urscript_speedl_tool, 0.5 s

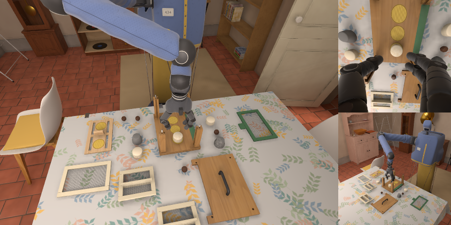R 38 642 519, -1 100 1, 98 1 17, 59, tips 0 -42 177, 15 40 178, -15 40 178. Base. Camera 785, 0 73 68, 100 0 0

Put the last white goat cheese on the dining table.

speedl(in_tool([0.003, 0.010, 0.053, 0.00, 0.00, 0.00]), a=5)
rq_move(155)
set_thumb([0.000, 0.000, 0.000])
set_index([0.000, 0.000, 0.000])
set_middle([0.000, 0.000, 0.000])
set_base([0.000, 0.000, -0.002])
